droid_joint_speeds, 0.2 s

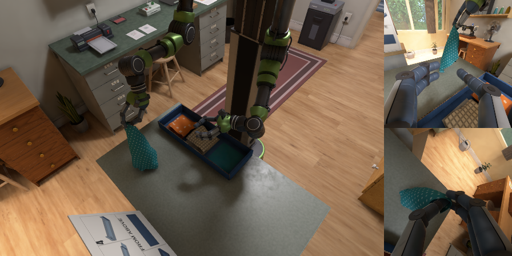R joints -16 17 86 21 -86 43, 665 -7 257, 71 4 -71, 59 -58 56, 0, tips 0 -6 146, 12 5 147, -12 3 148. L joints 28 -15 85 76 -97 -18, 446 179 189, 82 -54 -18, -55 -83 -3, 32, tips 0 25 146, 12 -23 147, -12 -24 146. Torso joints 839. Base. Camera 848 657 950, -39 -51 -77, -74 67 -7

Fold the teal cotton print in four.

[0.12, 0.11, -0.29, 0.04, 0.13, -0.18, 1.00, 0.000, 0.000, 0.000, 0.000, 0.000, 0.000, 0.000, 0.000, 0.000, 0.00, 0.00, 0.00, 0.00, 0.00, 0.00, 0.75, 0.000, 0.000, 0.000, 0.000, 0.000, 0.000, 0.000, 0.000, 0.000, 0.000, 0.000, 0.000, 0.00]
